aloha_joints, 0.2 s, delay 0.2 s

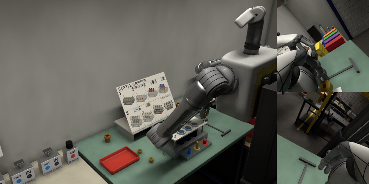R joints 48 67 -66 119 106 -91 -110, 410 -302 191, 0 0 -100, -98 18 0, 37, tips 14 24 134, 26 77 135, 6 77 136, -11 43 71. L joints 29 21 -74 127 22 -63 15, 346 -133 179, 5 -17 -98, -17 97 -18, 22, tips 15 -27 134, 26 -66 136, 6 -65 135, -11 -46 60. Torso joints 914. Base. Camera -484 1126 1016, 69 -59 -42, -66 -75 -1
[0.510, 0.372, -1.300, 2.220, 0.379, -1.099, 0.266, 0.21, 0.015, -0.027, 0.134, 0.026, -0.066, 0.136, 0.006, -0.065, 0.135, -0.011, -0.046, 0.060, 0.842, 1.162, -1.145, 2.085, 1.847, -1.591, -1.919, 0.35, 0.014, 0.024, 0.134, 0.026, 0.077, 0.135, 0.006, 0.077, 0.136, -0.011, 0.043, 0.071, 0.914, 0.000, 0.000, 0.000]

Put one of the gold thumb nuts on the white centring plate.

[0.523, 0.376, -1.289, 2.208, 0.399, -1.086, 0.259, 0.07, 0.015, -0.045, 0.129, 0.024, -0.055, 0.132, 0.006, -0.060, 0.133, -0.011, -0.046, 0.060, 0.852, 1.150, -1.142, 2.058, 1.852, -1.603, -1.930, 0.36, 0.015, 0.024, 0.134, 0.026, 0.077, 0.135, 0.006, 0.078, 0.136, -0.011, 0.043, 0.071, 0.914, -0.007, 0.001, 0.000]
